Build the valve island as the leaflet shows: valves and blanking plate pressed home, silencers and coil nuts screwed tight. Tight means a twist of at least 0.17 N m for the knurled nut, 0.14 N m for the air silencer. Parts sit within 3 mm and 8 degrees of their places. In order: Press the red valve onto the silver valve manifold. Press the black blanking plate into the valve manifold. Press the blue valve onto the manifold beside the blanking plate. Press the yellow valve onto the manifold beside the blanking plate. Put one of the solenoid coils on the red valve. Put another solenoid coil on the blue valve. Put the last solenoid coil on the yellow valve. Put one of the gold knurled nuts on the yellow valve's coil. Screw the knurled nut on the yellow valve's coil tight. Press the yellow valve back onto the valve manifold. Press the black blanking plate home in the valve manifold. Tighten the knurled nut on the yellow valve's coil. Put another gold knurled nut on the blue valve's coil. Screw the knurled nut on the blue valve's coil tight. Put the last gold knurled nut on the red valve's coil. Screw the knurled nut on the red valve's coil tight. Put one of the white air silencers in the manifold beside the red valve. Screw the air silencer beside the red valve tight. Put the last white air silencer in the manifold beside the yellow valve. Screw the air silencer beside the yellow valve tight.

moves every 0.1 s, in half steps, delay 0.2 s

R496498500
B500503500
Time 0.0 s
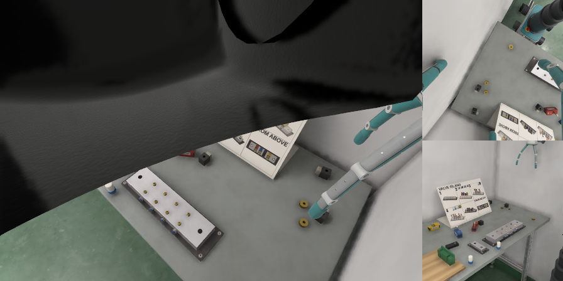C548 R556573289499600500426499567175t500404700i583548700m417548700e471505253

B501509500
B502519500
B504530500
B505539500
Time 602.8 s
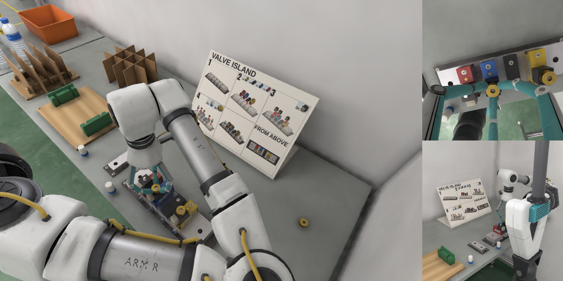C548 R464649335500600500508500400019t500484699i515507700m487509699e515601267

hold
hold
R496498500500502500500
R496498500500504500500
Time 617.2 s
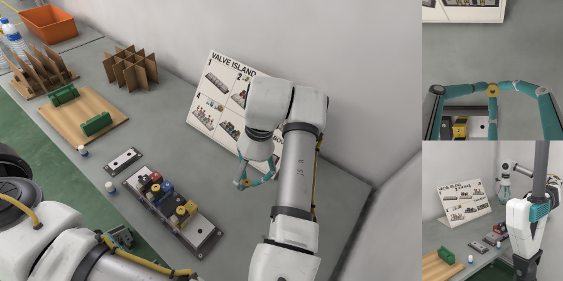C548 R523643337502600500531499405020t500484699i514508699m486508699e511597254

R399492537
R399494537e512498543
R399494537e512490547
R397492537500500502500e513480551
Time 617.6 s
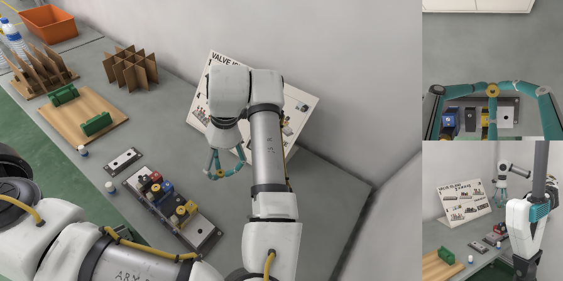C548 R505641344501600500531499405020t500484699i514508699m486508699e514597262

R397492537e511480557
R399492537e509474559
R401492537e508472566
R403494535
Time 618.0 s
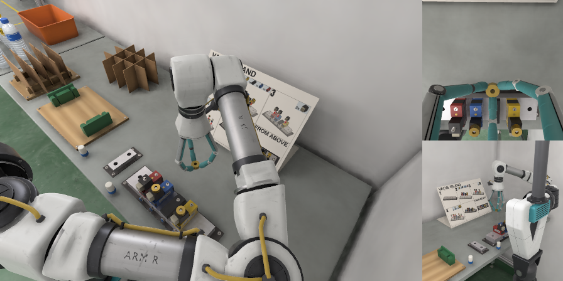C548 R487641351501600500531499405020t500484699i514508699m486508699e516593274

R416496530
R434496524e502486548
R459496514
hold
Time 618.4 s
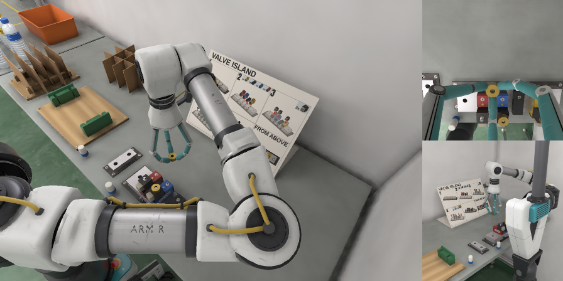C548 R471640358501600500531499405020t500484699i514508699m486508699e517590288

hold
R498498498
hold
hold
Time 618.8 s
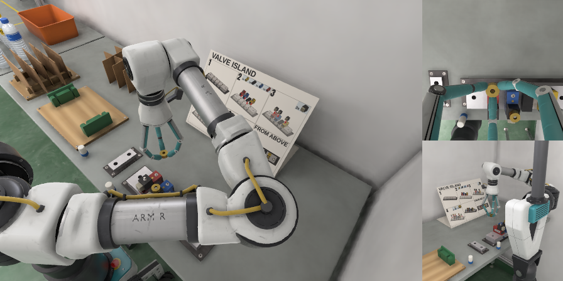C548 R468640359501600500531500405020t500484699i514508699m486508699e517589289

hold
B496500500
B483500500
B468500500
